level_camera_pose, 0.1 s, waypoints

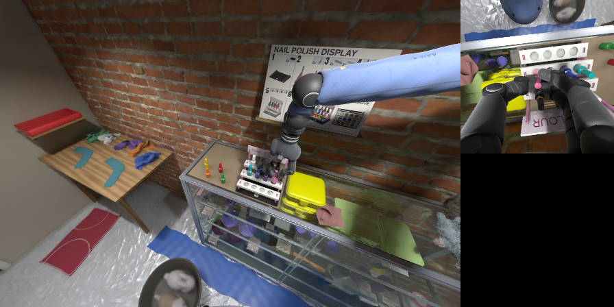R 200 500 460, -5 100 2, -82 -6 57, 4, tips 0 -14 176, 15 10 176, -15 15 178. Base. Head 0 40. Camera 1769, 0 65 76, 100 1 0
R550625365495600502418494557004t500500500i500500500m500500500 B500500500 E500500

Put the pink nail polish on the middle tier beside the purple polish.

R550626366496600503418495556000t500503499m500495498 E501500
